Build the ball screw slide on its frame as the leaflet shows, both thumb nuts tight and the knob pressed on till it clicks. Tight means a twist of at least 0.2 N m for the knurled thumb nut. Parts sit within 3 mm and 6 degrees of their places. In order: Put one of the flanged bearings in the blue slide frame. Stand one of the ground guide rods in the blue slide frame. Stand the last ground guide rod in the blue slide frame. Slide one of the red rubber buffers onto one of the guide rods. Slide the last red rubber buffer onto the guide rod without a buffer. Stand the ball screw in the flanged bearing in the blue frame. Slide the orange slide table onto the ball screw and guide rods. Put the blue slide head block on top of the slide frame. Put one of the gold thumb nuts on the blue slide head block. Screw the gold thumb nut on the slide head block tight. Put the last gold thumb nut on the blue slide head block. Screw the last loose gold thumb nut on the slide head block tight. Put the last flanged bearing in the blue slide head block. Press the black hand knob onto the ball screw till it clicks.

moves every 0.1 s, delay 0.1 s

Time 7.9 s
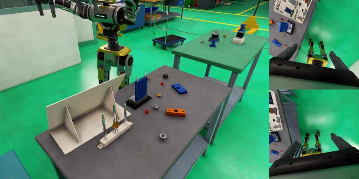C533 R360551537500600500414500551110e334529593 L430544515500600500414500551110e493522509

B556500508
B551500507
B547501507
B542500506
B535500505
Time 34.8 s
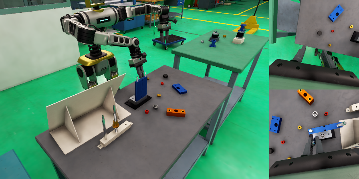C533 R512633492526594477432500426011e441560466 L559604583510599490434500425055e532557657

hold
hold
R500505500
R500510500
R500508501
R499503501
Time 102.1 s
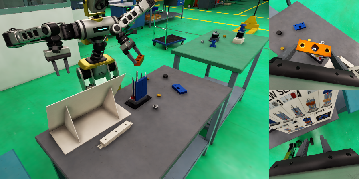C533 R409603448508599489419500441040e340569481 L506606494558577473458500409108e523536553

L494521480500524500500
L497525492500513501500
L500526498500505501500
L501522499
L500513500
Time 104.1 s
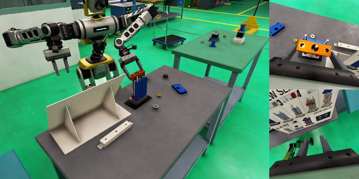C533 R408603448508599489419500441040e340569481 L504626486550575455432501426108e525546548

L500500501
L500495501
L500494500
hold
hold
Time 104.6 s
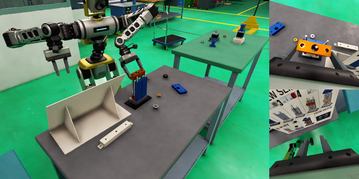C533 R409603448508599489419500441040e340569481 L504624487548576456432500426108e526546549

hold
L500500499
L499501498
L499505499
L500508500
hold
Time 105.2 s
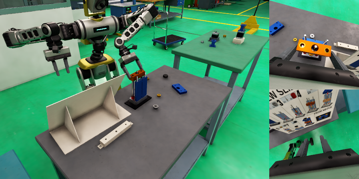C533 R409603448508599489419500441040e340569481 L503626486548576456432500426108e525547548

L501501500500500501500
L500499500
hold
L500501501
L500509500
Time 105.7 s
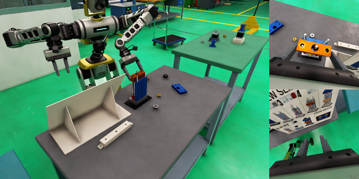C533 R409603448508599489419500441040e340569481 L504627486547576456432499426108e526547548

L500518500
L499524500
L499524500
L499520500e496511493
L500514500e496507495
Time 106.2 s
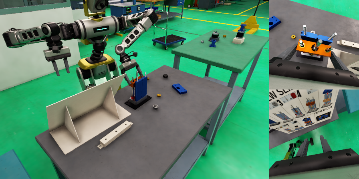C533 R409603448508599489419500441040e340569481 L504638486547576456432500426108e525554545

L500507501
hold
hold
L500499500
L500500500
L500506500
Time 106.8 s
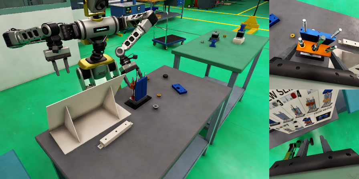C533 R409603448508599489419500441040e340569480 L504641486547576456432499426108e524555544

L500513501
L500514501
L500511500
L500506500
L500502500
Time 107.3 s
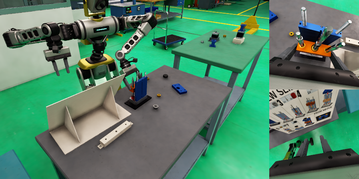C533 R409603448508599489419500441040e340569480 L504646486547576456432500426108e524559543

hold
hold
L500501500500500500514
hold
L498498501
L495491504
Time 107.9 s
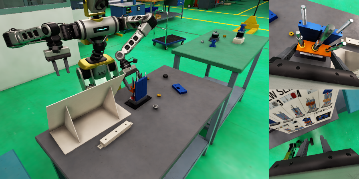C533 R409603448508599489419500441040e340569480 L503646486547576456432500426110e524559542

L492486507
L491485509500499500500
L492484517501494501500
L495481530502486503500
L503482543503478505500
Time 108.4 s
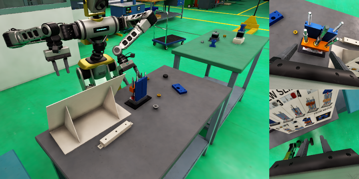C533 R409603448508599489419500441040e340569480 L499638495550578462440499420110e524554544

L515485552504470507500
L527490555504465508500
L535496551503463509500e531497534
L540501543502462510500e532501539
L543505535501461510500
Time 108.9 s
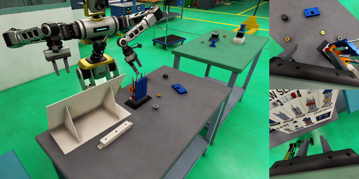C533 R409603448508599489419500441040e340569481 L514633521549587498497499400110e538551560

L544508526499461510500
L544509518498462510500
L544510511496462509500
L544512505495463508500
L544514500494463507500
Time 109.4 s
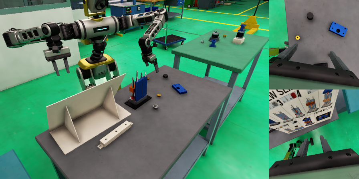C533 R409603448508599489419500441040e340569481 L537639530525595520563500423110e549559580

L544514497492463506500e507512518
L545514494491463505500
L546513491491463504500
L547515487490462503500
L550518484490463501500
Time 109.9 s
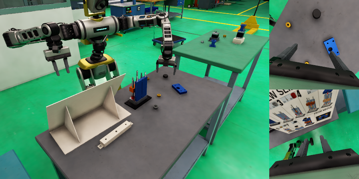C533 R409603448508599489419500441040e340569481 L561646526502599514598500482110e552566585

L550523482491465500500
L548529480491468498500
L537531483493475498500
L520529490496485498500
L507520495497493498500
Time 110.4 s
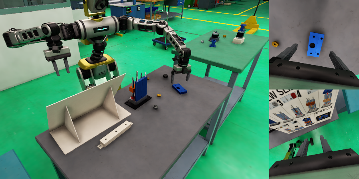C533 R409603448508599489419500441040e340569481 L582661518499600501594501533110e550579576

L501509498
L500502499
hold
L499500499
hold
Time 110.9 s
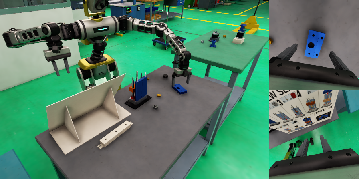C533 R409603448508599489419500441040e340569481 L583663517500600500594500535110e550580576

hold
L499500499
hold
hold
hold
L500512501501500500472
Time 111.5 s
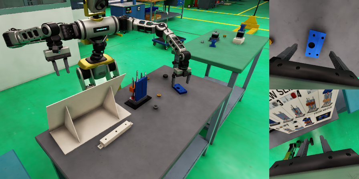C533 R409603448508599489419500441040e340569481 L582663517500600500594500535110e549580576

L500523502
L499527502
L499521501
L498512500
hold
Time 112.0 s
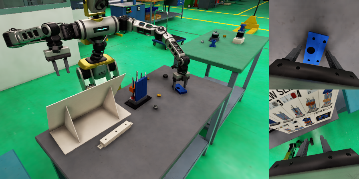C533 R409603448508599489419500441040e340569481 L582673518500600501594500535082e547587573

L500500500
hold
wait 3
L501500501
hold
hold
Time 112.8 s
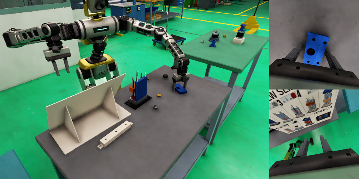C533 R409603448508599489419500441040e340569481 L582674518500600501594500535082e548587573

hold
L500500500500500500460
L500500500500500500460
L500500500500500500460
L500500500500500500490
L499495499500501500490
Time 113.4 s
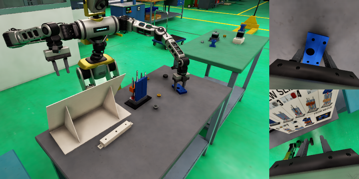C533 R409603448508599489419500441040e340569481 L582674518500600501594500535059e548587573

L498486498500501500490
L494476495500503500500
L487471491500506500500e504478503
L483473489500507500500
L485479490500506500500
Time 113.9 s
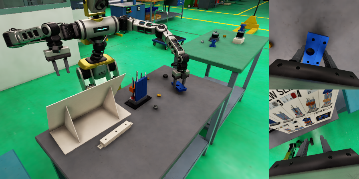C533 R409603448508599489419500441040e340569481 L578664515500600500596500529059e549579575

L490488494500504500500
L495494497
L499498499
hold
hold
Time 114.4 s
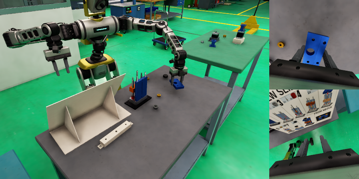C533 R409603448508599489419500441040e340569480 L575660513500600501597500524059e549577575

L492491494500503500500
L484482488500506500500
L476472481500509500500
L471467478500512500500
L469465476500515500500
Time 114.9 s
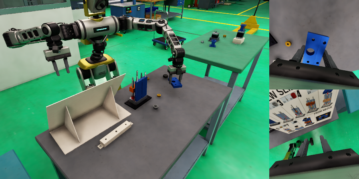C533 R409603448508599489419500441040e340569481 L567651507500600501599500514059e548571572

L469465478500517501500
L467465480500517501500
L466465481500517500500
L465465482500518500500
L464466484500519500500
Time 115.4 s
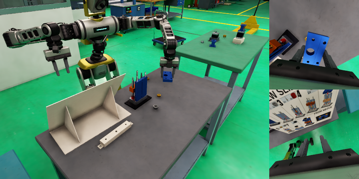C533 R409603448508599489419500441040e340569480 L550633496500600500599500483059e544563566

L462467486500518500500e489481488
L460469487500518500500e488481488
L458473489500518500500e488484488
L456477490500517501500e487486488
L453482491500516501500e486490486
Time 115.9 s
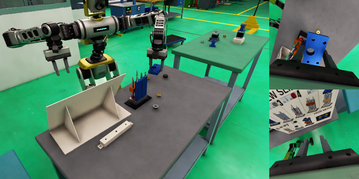C533 R409603448508599489419500441040e340569481 L528617489501600500587499451059e538554559

L452487491500514500500
L457498492500511500500
L467507493500509500500
L482515495
L493517497499502501500
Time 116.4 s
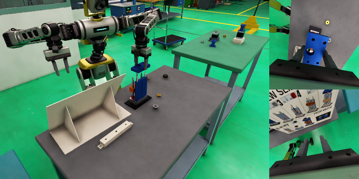C533 R409603448508599489419500441040e340569480 L507615485501600500574500433059e532553552

L499512500
L501504501500500500500
L500499500
hold
hold
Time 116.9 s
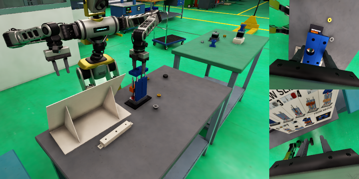C533 R409603448508599489419500441040e340569480 L506620485500600500574500433059e532555551

L501499499
L501500497
L500504497500500499500
L500506499
L500504500
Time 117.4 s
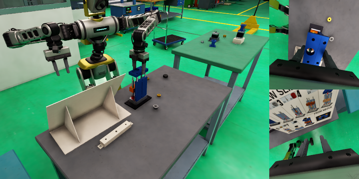C533 R409603448508599489419500441040e340569480 L507621484501600500574499433059e531556550

hold
hold
hold
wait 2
L500503500
L499507500
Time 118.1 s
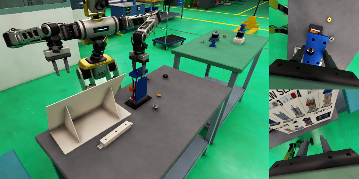C533 R409603448508599489419500441040e340569480 L507622484501600500574499433059e531556550

L499510500
L499508500
L499505500
hold
hold
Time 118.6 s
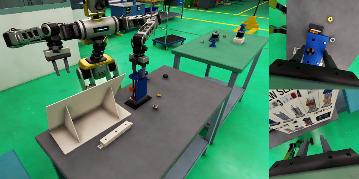C533 R409603448508599489419500441040e340569480 L506626484501600500574499433059e532558550

hold
L500505500
L500510500
L500508500
hold
hold
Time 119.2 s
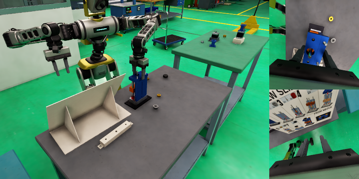C533 R409603448508599489419500441040e340569480 L506629484501600500574499433059e532560550

L500500500500500500514
hold
hold
hold
L500499500
L500490500500499500500
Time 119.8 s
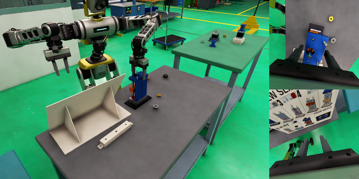C533 R409603448508599489419500441040e340569480 L506629484501600500574499433073e532560549

L500480501500497500500
L502476509500490500500
L505478518500482500500
L508487526500477500500e514484523
L509496531500474501500e515487525
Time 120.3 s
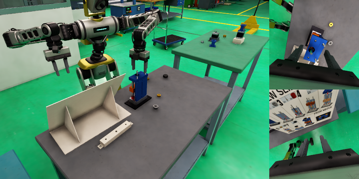C533 R409603448508599489419500441040e340569480 L508619490501600500588499452073e535553556

L510504535500470501500
L511508537500467500500
L511511536501465500500
L510513534501463500500
L510514531500463500500
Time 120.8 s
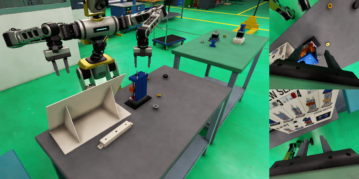C533 R409603448508599489419500441040e340569481 L514623509501600500599499511073e544550572

L509515529500463500500
L509516529500463500500e508500523
L509517529500463500500e507500523
L509517528500463500500e507503523
L508518528501463501500
